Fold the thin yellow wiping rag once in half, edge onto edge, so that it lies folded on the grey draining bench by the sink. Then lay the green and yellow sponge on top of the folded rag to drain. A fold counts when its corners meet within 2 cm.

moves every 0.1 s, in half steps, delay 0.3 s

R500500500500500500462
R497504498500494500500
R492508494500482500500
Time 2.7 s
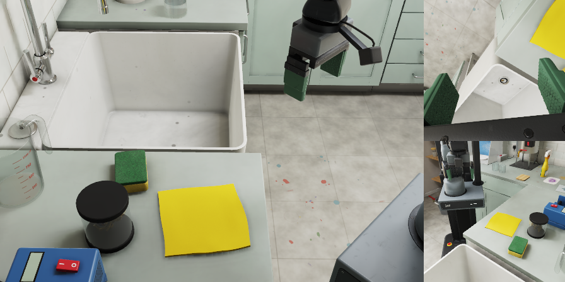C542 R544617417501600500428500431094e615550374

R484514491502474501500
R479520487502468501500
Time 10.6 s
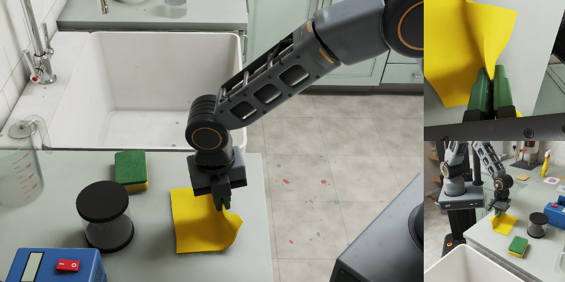C542 R506669394513599502598487516004e564564384

R458518497503506480500
R467526498503504482500
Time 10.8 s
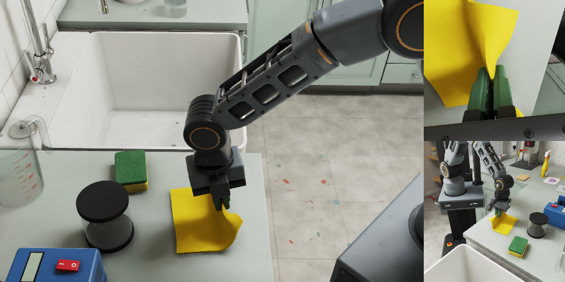C542 R505669394516599503597484515004e562566384

R477528498501504488526
R488518499499502494500
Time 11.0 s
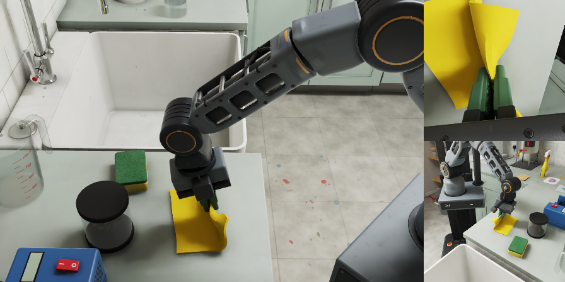C542 R500670394525597503596475513004e556571384

hold
hold
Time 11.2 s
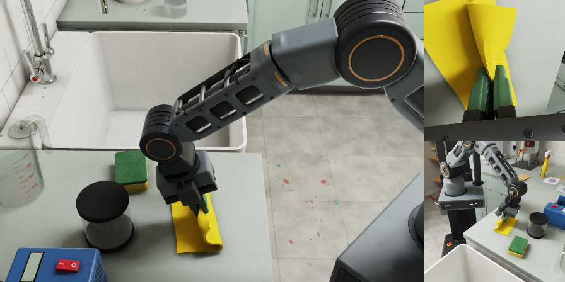C542 R496672393532595504594468511004e550577384

hold
hold
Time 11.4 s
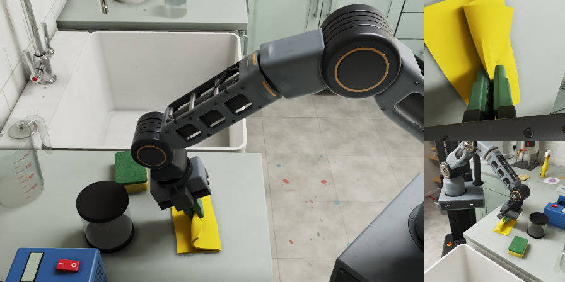C542 R494675393534594503594466510004e548580384

hold
hold
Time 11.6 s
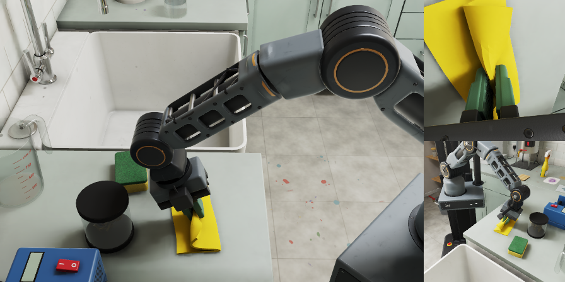C542 R494675393534594503594466510012e548580384

hold
hold
